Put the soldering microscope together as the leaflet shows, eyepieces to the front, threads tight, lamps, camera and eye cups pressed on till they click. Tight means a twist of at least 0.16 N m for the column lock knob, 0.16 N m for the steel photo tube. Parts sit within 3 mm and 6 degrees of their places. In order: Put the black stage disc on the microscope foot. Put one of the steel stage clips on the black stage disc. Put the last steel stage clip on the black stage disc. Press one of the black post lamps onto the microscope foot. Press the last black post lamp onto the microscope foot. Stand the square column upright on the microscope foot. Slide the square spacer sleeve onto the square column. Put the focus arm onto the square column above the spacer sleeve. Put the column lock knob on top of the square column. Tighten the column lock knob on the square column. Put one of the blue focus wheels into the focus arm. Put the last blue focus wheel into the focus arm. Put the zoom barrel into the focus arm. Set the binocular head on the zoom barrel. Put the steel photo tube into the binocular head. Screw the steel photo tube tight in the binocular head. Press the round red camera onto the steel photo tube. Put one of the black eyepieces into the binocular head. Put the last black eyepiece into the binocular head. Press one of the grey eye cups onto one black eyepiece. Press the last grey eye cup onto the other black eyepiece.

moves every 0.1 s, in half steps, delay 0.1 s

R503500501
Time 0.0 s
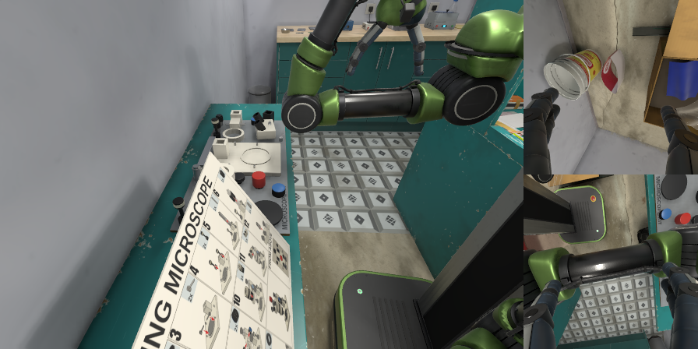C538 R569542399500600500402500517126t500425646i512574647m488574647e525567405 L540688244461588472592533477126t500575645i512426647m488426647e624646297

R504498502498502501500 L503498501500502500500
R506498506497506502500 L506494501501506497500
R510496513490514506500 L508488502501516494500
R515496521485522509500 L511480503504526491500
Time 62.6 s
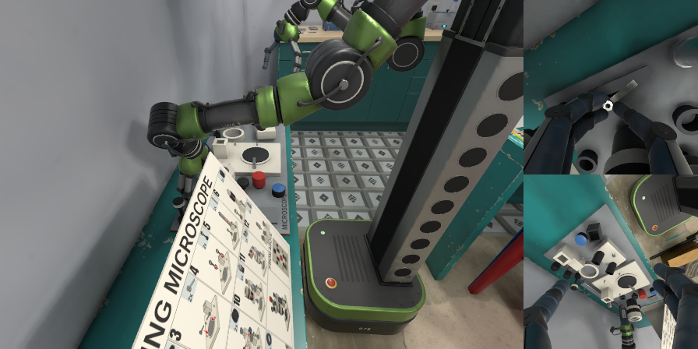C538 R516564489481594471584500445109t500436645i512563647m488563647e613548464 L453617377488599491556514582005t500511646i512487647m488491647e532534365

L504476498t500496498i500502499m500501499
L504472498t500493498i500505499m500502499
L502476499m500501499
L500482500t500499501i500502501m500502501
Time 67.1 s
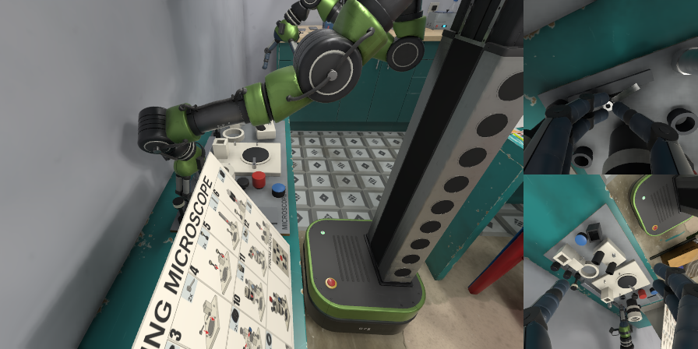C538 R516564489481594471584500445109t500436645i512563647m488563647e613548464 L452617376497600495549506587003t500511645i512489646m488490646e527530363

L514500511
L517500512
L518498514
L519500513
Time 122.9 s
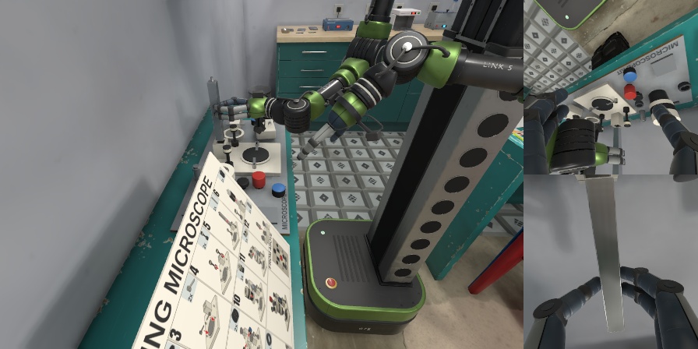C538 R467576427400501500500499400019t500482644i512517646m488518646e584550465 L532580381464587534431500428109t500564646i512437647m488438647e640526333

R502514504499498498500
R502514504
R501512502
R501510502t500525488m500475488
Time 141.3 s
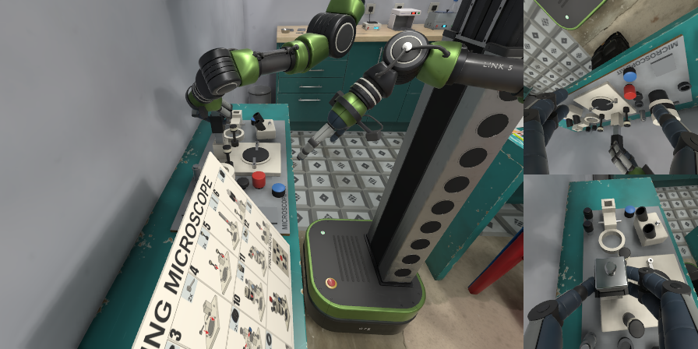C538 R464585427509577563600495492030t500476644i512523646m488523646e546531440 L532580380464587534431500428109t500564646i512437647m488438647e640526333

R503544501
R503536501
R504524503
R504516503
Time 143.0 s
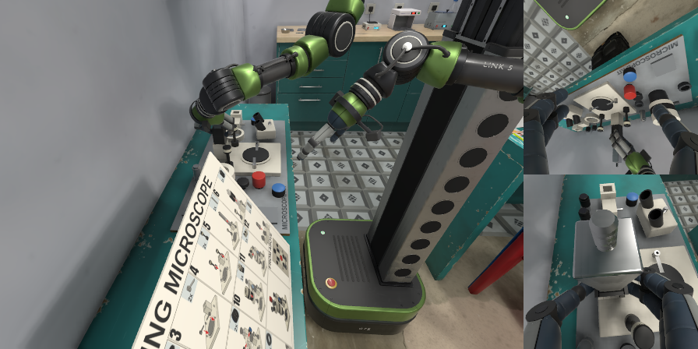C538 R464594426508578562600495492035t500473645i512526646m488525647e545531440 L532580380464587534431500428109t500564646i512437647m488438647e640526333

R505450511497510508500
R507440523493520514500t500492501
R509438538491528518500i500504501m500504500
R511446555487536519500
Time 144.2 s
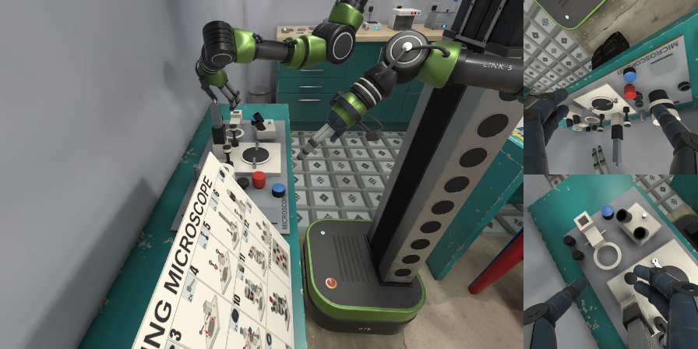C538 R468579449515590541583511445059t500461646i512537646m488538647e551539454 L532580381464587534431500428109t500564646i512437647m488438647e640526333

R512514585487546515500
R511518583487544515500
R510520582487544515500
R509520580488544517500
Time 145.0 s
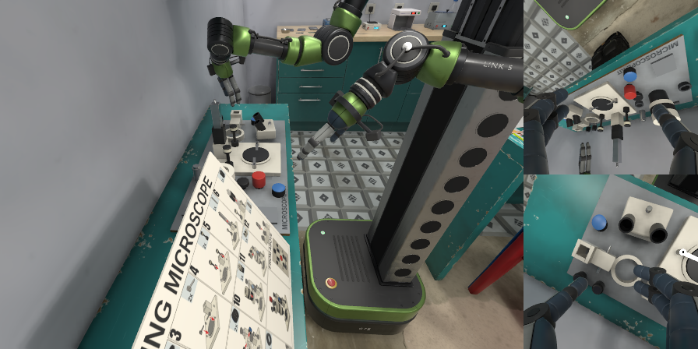C538 R470585474514597519545510411059t500461646i512537646m488538647e554542466 L532580381464587534431500428109t500564646i512437647m488438647e640526333

R509534569488544517500
R509534565488542517500
R508534558490540516500
R506534550489536514500
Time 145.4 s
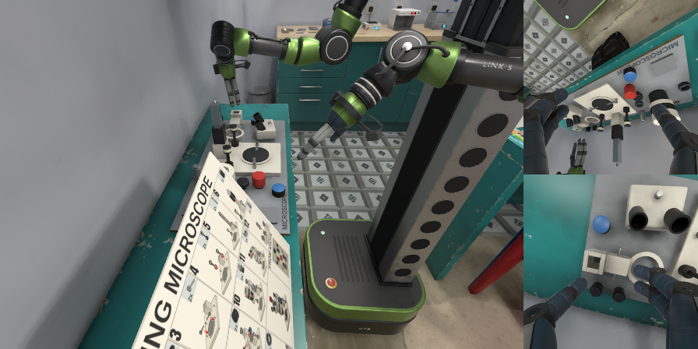C538 R471590485509599509521507402059t500461646i512537646m488538647e556543470 L532580381464587534431500428109t500564646i512437647m488438647e640526333

R507532543490532511500
R507528532492526511500
R508522525494520507500
R506518517496514506500
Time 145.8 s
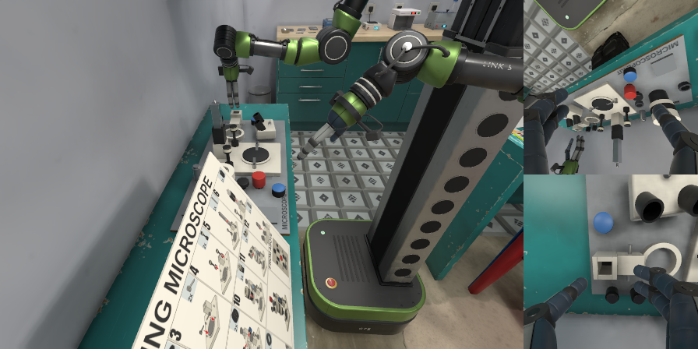C538 R472596492503600502502502400059t500461646i512537646m488538647e557544473 L532580381464587534431500428109t500564646i512437647m488438647e640526333

R505512511497510504500
hold
hold
hold
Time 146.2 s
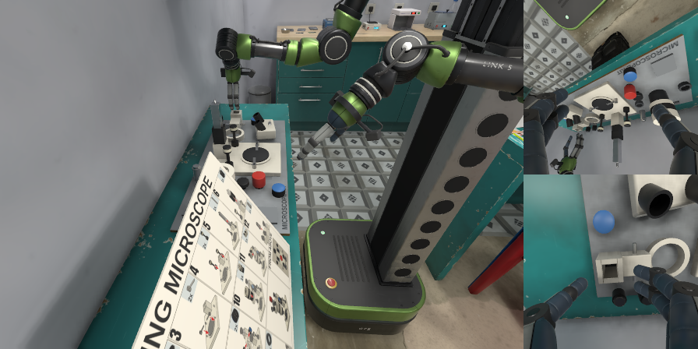C538 R472598494500600500496500400059t500461646i512537646m488538647e558544474 L532580381464587534431500428109t500564646i512437647m488438647e640526333

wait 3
R502498499
hold
hold
R499510498
R499522498
R497536499
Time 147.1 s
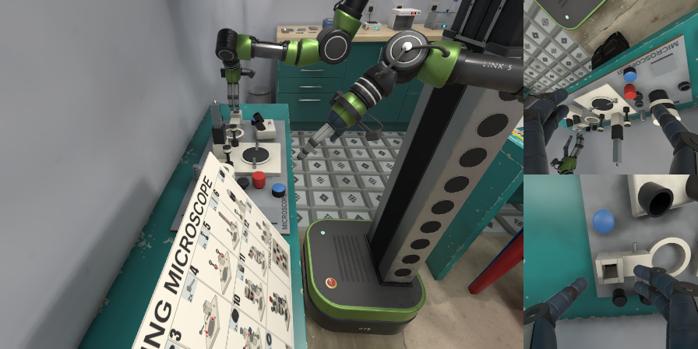C538 R472599494500600500495500400059t500461646i512537646m488538647e558544474 L532580381464587534431500428109t500564646i512437647m488438647e640526333

R497544499499500503500
R500544500
R500538500
R503530501
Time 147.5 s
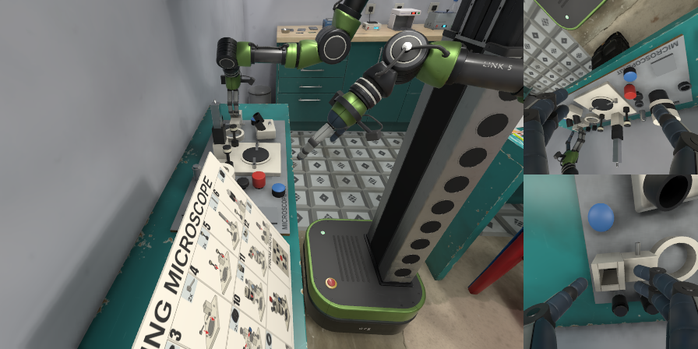C538 R472606494500600500495500400059t500461646i512537646m488538647e557543474 L532580381464587534431500428109t500564646i512437647m488438647e640526333

R501520502
hold
R500504500500500500500
R502502499
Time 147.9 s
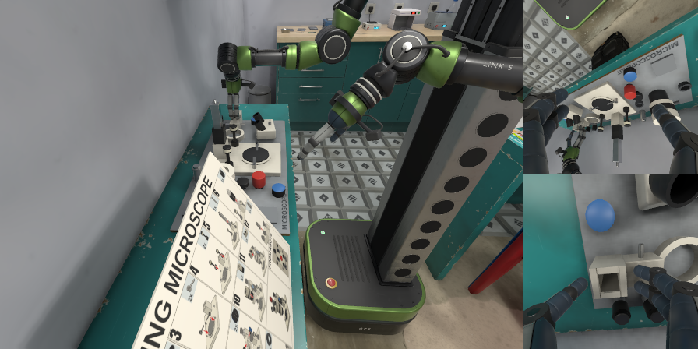C538 R471609494499600500495500400060t500461646i512537646m488538647e557543474 L532580381464587534431500428109t500564646i512437647m488438647e640526333

hold
Ri500501501
hold
Rt500504500i500496501m500496501
Rt500512500i500488500m500488500
Rt500512500i500488500m500488500
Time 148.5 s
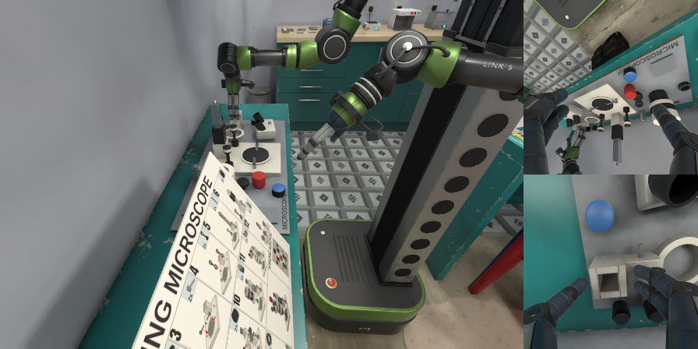C538 R471609494500600499495499400056t500463646i512536647m488537647e557543474 L532580381464587534431500428109t500564646i512437647m488438647e640526333

Rt500512500i500488500m500487500
Rt500506498i500498499m500497499
Rt500517494i500491497m500491497
Rt500528488i500482493m500482493
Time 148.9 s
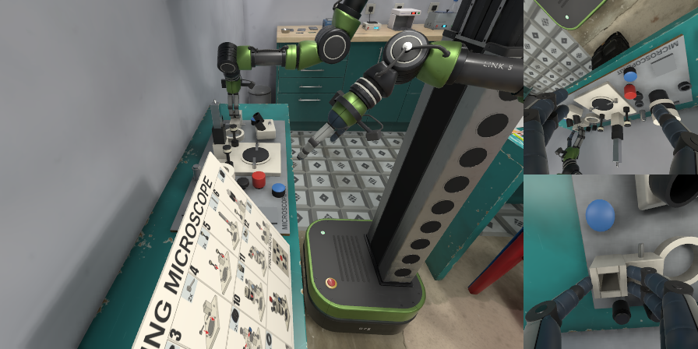C538 R471609494499600500495500400040t500470646i512527646m488527647e557543475 L532580381464587534431500428109t500564646i512437647m488438647e640526333

Rt500530487i500479493m500479493
Rt500532486i500477492m500476492
R504490498t500531487i500477493
R504476498500498500500
R504452498497494499500
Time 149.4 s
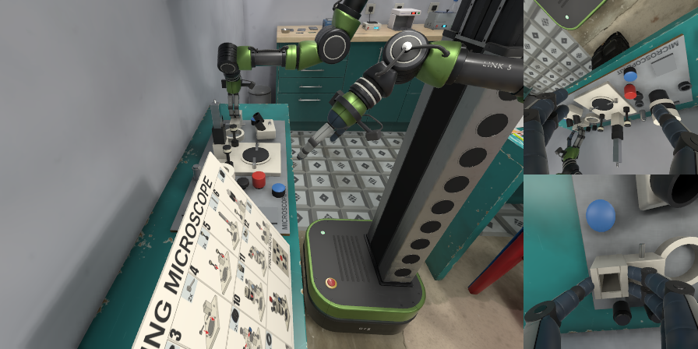C538 R472609494500600499495499400037t500473645i512526646m488526646e557543475 L532580381464587534431500428109t500564646i512437647m488438647e640526333

R503428496495486498500
R504408489491474495500t500529488i500475491m500474491
R501392479488464494500
R496390469489456496500
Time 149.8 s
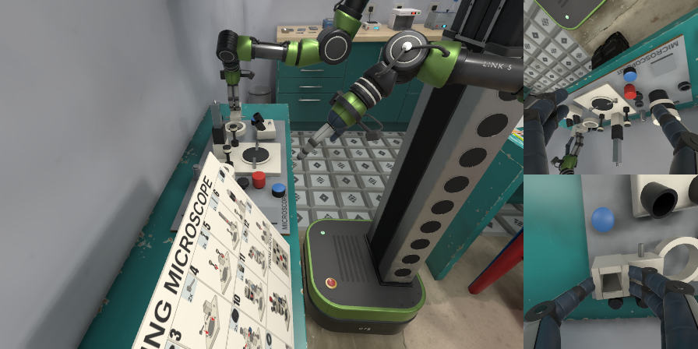C538 R472598493501600497504497400037t500474644i512528646m488528646e558544475 L532580381464587534431500428109t500564646i512437647m488438647e640526333

R493394457490452498500
R490404447493452499500
R490414438496450500500
R492422428496450502500
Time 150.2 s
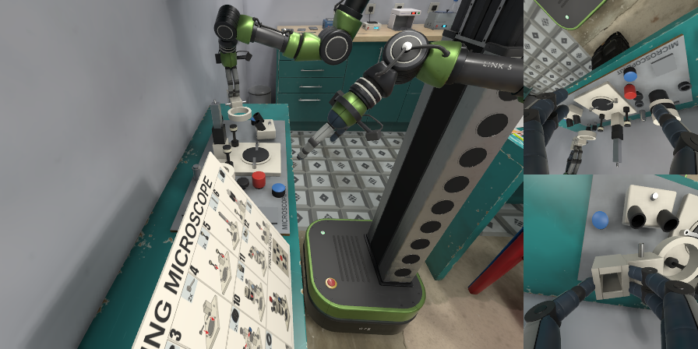C538 R470582487504600493529492405037t500474644i512528646m488528646e558544474 L532580381464587534431500428109t500564646i512437647m488438647e640526333

R493428421499450503500
R494432417499450503500
R492436413499450503500
R490440409499450503500
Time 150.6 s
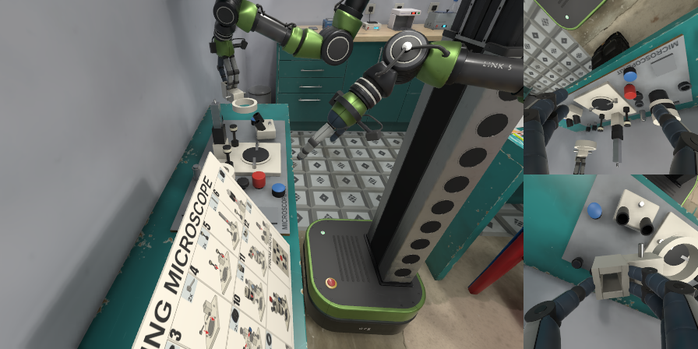C538 R469571474504600494554493416037t500474644i512528646m488528646e557544471 L532580381464587534431500428109t500564646i512437647m488438647e640526333

R489444408499450503500
R490444405499450503500t500528489i500474490
R493446406499452503500
R494446408500452504500
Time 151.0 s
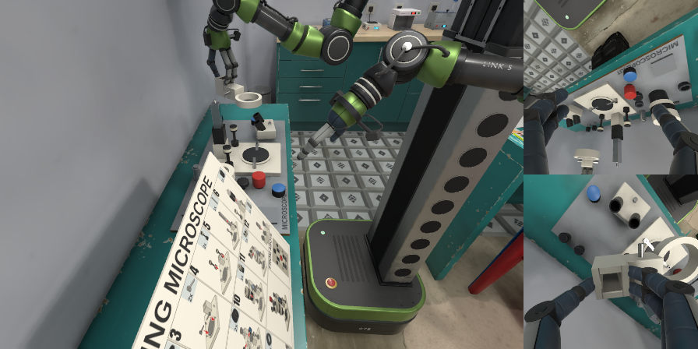C538 R467563460504600496575494434037t500474644i512528646m488528646e555542466 L532580381464587534431500428109t500564646i512437647m488438647e640526333

R494446408500450504500
R495450410500450504500
R495454411500450504500
R498460417500452504500
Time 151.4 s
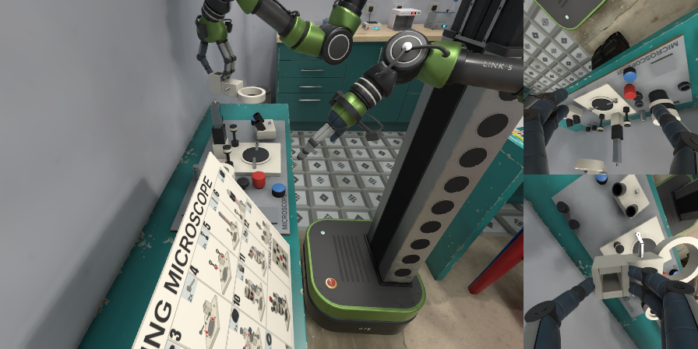C538 R466555445503600498590497456037t500474644i512528646m488528646e553541462 L532580381464587534431500428109t500564646i512437647m488438647e640526333

R498468426500456504500
R499478438499460503500
R500486449501466502500
R498492459501472502500
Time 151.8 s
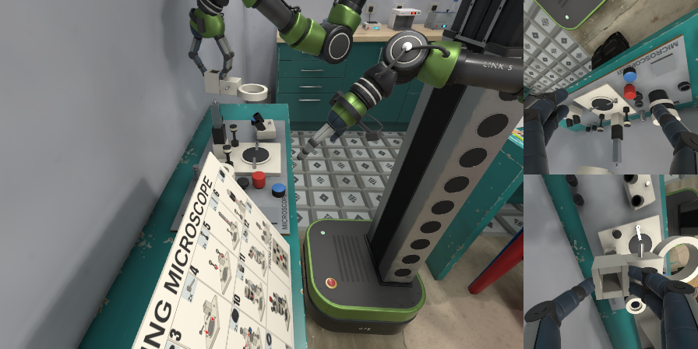C538 R465551433501600499598499479037t500474644i512528646m488528646e551539458 L532580380464587534431500428109t500564646i512437647m488438647e640526333

R498498468500476500500
R499500479500482500500
R502502486
hold
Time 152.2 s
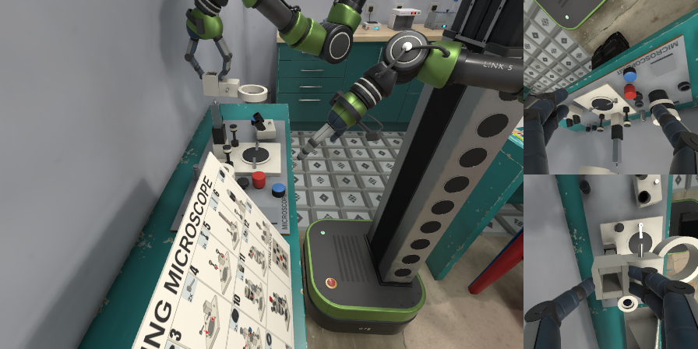C538 R464551428500600500600500492037t500474644i512528646m488528646e550539456 L532580380464587534431500428109t500564646i512437647m488438647e640526333

hold
R503498501499498498500t500527490m500473490
R503496501
hold
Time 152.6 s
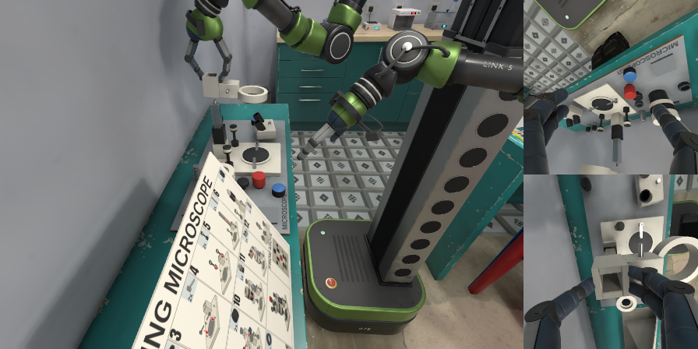C538 R464552427500600500600500493037t500474644i512527646m488527646e551539456 L532580381464587534431500428109t500564646i512437647m488438647e640526333

hold
R504502503498500496500
R504510503499500494500
R502518504500500491500
R499522503500500491500
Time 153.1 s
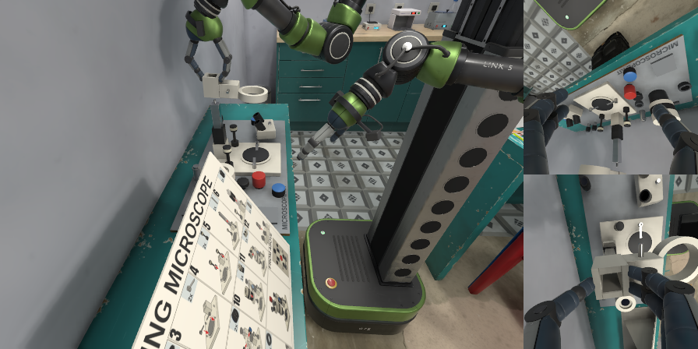C538 R464552427501600499600499494037t500474644i512527646m488527646e550539456 L532580380464587534431500428109t500564646i512437647m488438647e640526333

R499522503500500491500
R501522502500500491500
R503518501499500494500
R503516501
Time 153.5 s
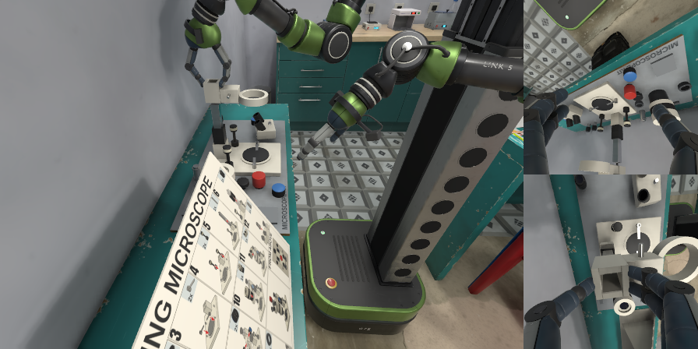C538 R464556428506600499600494494037t500474644i512527646m488527646e550538456 L532580381464587534431500428109t500564646i512437647m488438647e640526333

R503514501
R503512501
R503508501
R503504501
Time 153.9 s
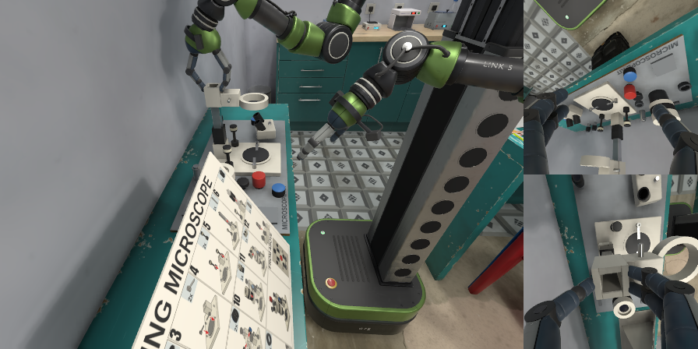C538 R464559427507600499600493494037t500474644i512527646m488527646e550539456 L532580381464587534431500428109t500564646i512437647m488438647e640526333

hold
R504498503
hold
hold
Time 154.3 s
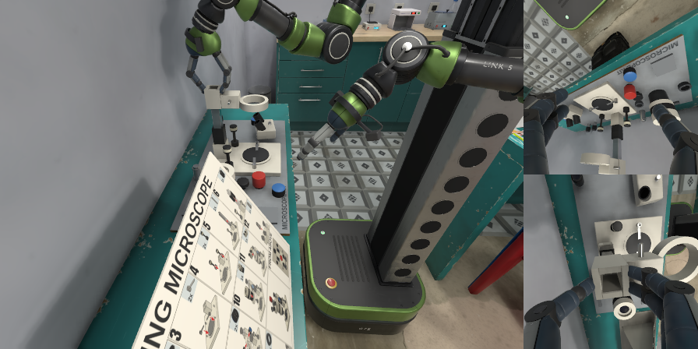C538 R464560427507600499600493494037t500474644i512527646m488527646e551539456 L532580381464587534431500428109t500564646i512437647m488438647e640526333

hold
hold
R504496503
hold
Rt500527491i500473489m500473489
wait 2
R503508501
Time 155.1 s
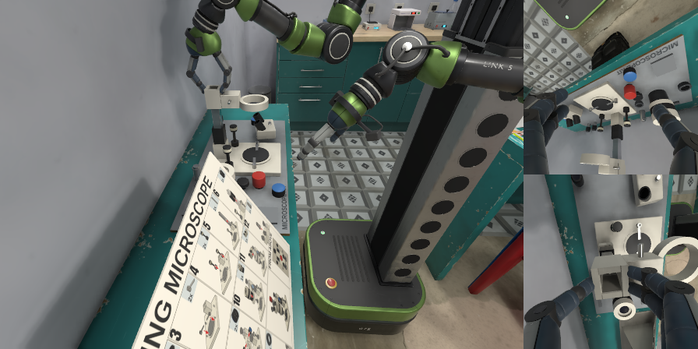C538 R464560428507600499600493494037t500473644i512527646m488527646e551539457 L532580380464587534431500428109t500564646i512437647m488438647e640526333

R503522501
R505542502501500497500i500475490
R505556502
R505562502
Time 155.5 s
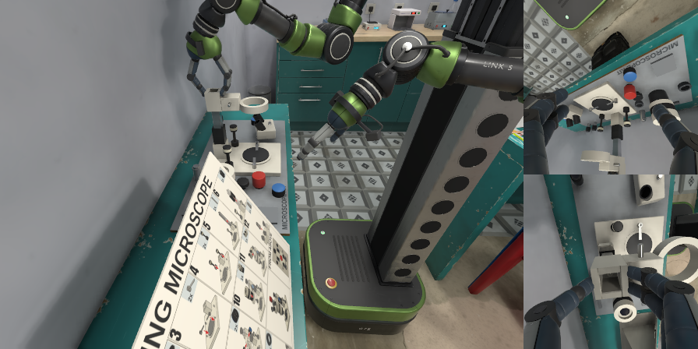C538 R464563428507600499600493494037t500473645i512526646m488526646e552539457 L532580380464587534431500428109t500564646i512437647m488438647e640526333

R503560501
R503552501
R503542501
R503530501
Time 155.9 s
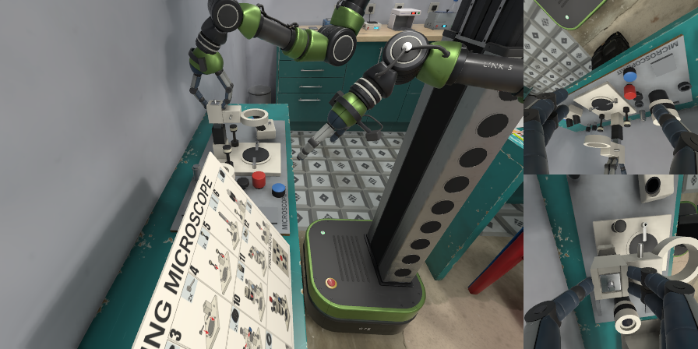C538 R464573428507600500600493494037t500473645i512526646m488526646e554541458 L532580380464587534431500428109t500564646i512437647m488438647e640526333

R503520501
hold
hold
hold
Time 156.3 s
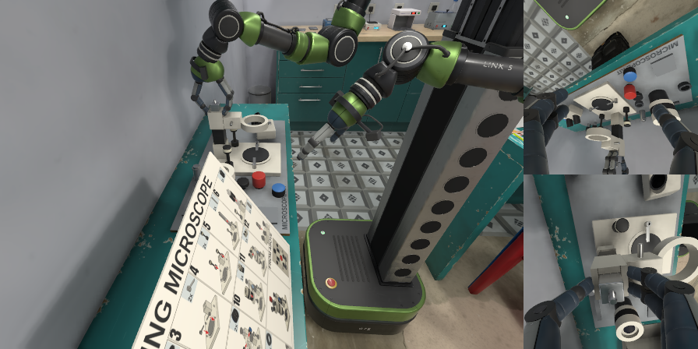C538 R464577427507600500600493494037t500473645i512526646m488526646e555541458 L532580381464587534431500428109t500564646i512437647m488438647e640526333

Rt500522493i500481493m500480493
Rt500507498i500493498m500493498
R504498503t500499500i500501500m500501500
Rt500498500i500502500m500502500
R504488503t500497500i500503500m500503500
R503478501500502500500t500497500i500504500m500504500
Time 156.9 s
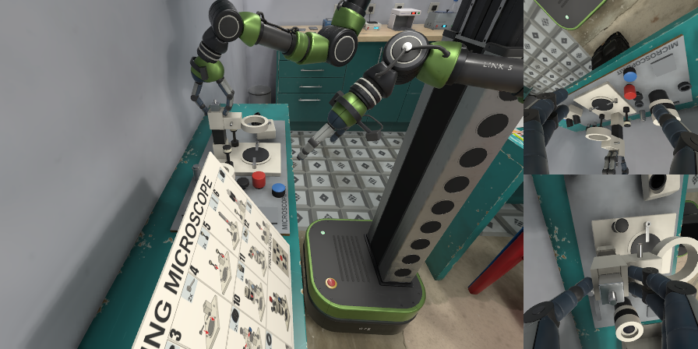C538 R464577428508600500600492494042t500470645i512529646m488529646e555541458 L532580380464587534431500428109t500564646i512437647m488438647e640526333

R500466496501508502500t500492500i500507500m500507500
R500458487501516502500
R500460467501526502500t500496501
R503468445500536500500
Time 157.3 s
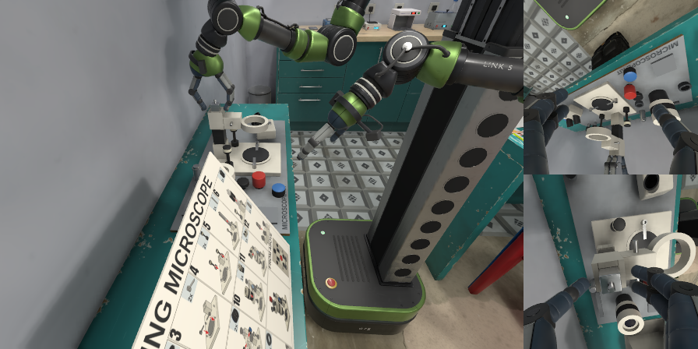C538 R464572427507600500599493489055t500463645i512535646m488535646e554541457 L532580381464587534431500428109t500564646i512437647m488438647e640526333

R511490430499544498500t500500501i500501501
R518510421499548498500
R527532421501552497500m500501501
R534548422503552496500
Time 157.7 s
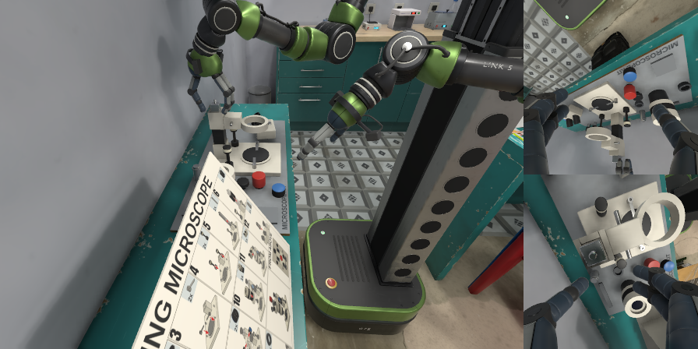C538 R465571416508600497594492466057t500462646i512536647m488536646e551538452 L532580380464587534431500428109t500564646i512437647m488438647e640526333

R545560427504552498500
R552568433506550499500
R558574435506550504500
R560580436507550505500
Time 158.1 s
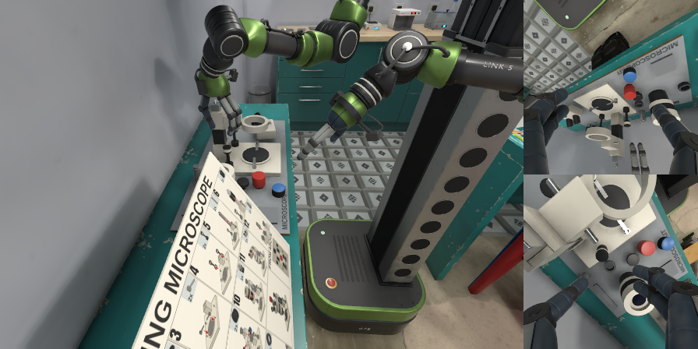C538 R472581404508600498580492441057t500462646i512536647m488537647e551536445 L532580380464587534431500428109t500564646i512437647m488438647e640526333

R560584440505550506500
R556584445506546508500
R544578457504542509500
R531570467503536507500
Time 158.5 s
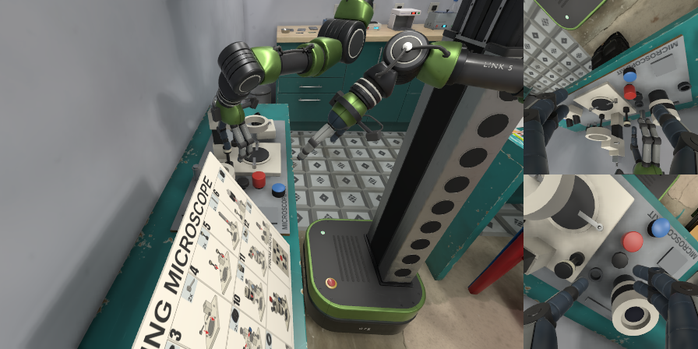C538 R481594394504600500562497422057t500462646i512536647m488537647e553535439 L532580380464587534431500428109t500564646i512437647m488438647e640526333

R520558482501530506500
R513548490500524504500
R506532495500518504500
R504522498499512503500
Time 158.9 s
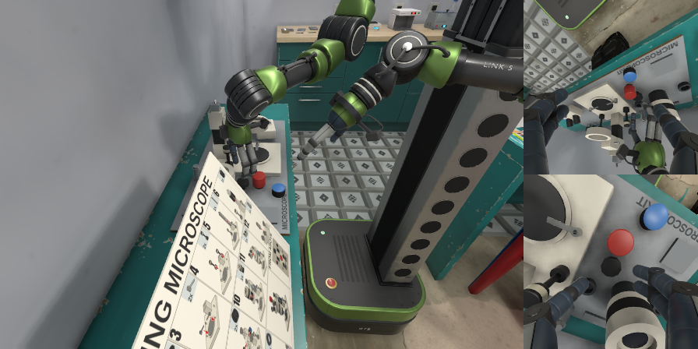C538 R484604391501600500548500413057t500462646i512536647m488537647e553532435 L532580380464587534431500428109t500564646i512437647m488438647e640526333

hold
R503504501500504500500
hold
hold
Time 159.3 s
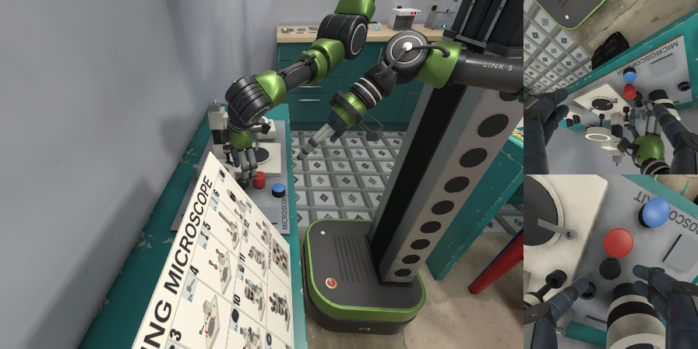C538 R484606390500600500545500411057t500462646i512536647m488537647e552531434 L532580380464587534431500428109t500564646i512437647m488438647e640526333

hold
hold
R502508504t500501500i500499500m500499500
R501520506t500509498i500493499m500493499
R501534506t500503500i500497500m500496500
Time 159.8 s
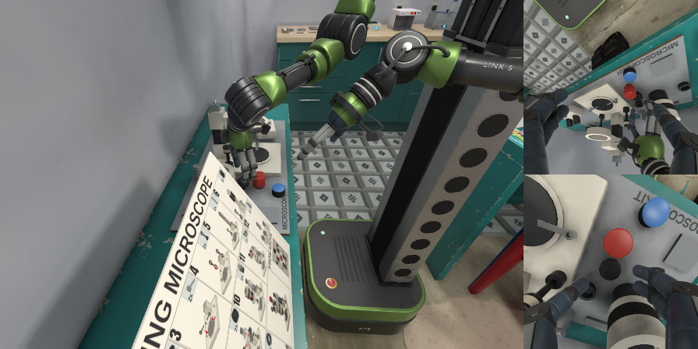C538 R484606390500600500544500410056t500463646i512536647m488536647e552531433 L532580380464587534431500428109t500564646i512437647m488438647e640526333

R500542504t500509499i500493499m500493499
R502542504t500500501i500499500m500499500
R503536501t500499500
R503526501
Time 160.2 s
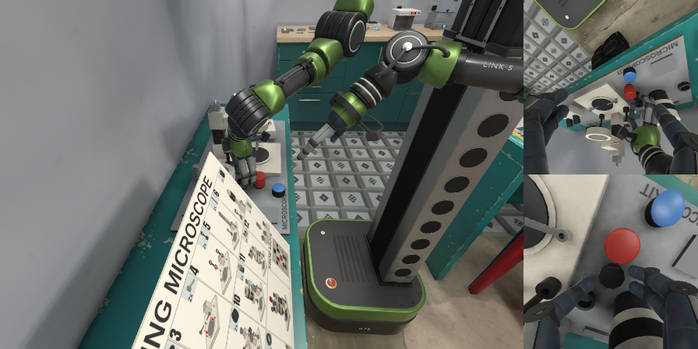C538 R484613391501600501544500410044t500470645i512530646m488531646e550530432 L532580380464587534431500428109t500564646i512437647m488438647e640526333

R503518501
hold
R501504502
hold
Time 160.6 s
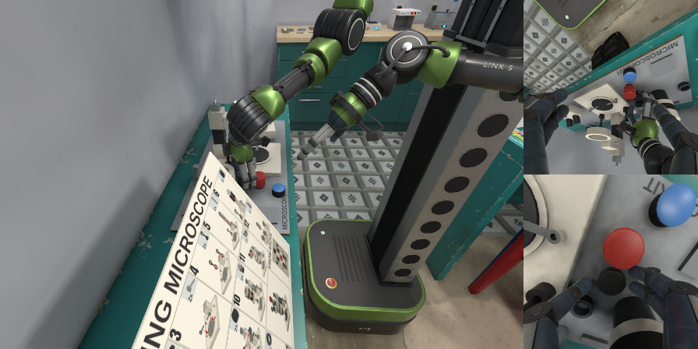C538 R484616391500600500544500410047t500467645i512531646m488531646e549528431 L532580380464587534431500428109t500564646i512437647m488438647e640526333

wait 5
R501498502
hold
hold
Rt500508500i500492500m500492500
Rt500512500i500488500m500488500
Rt500512500i500488500m500488500
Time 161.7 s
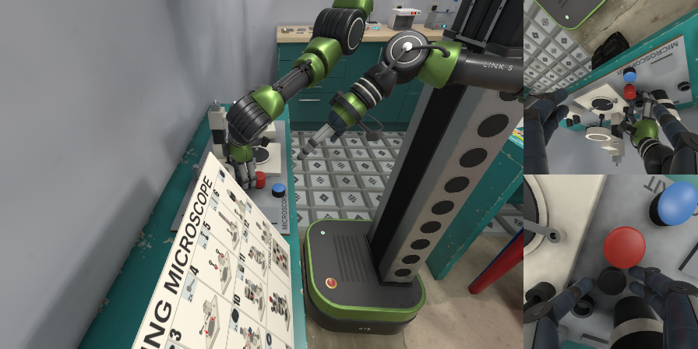C538 R483616391500600500544500410044t500469645i512530646m488530646e549528431 L532580380464587534431500428109t500564646i512437647m488438647e640526333

Rt500505500i500496500m500496500
Rt500503499i500498499m500498499
Rt500508496i500494497m500495497
Rt500512495i500491497m500492497
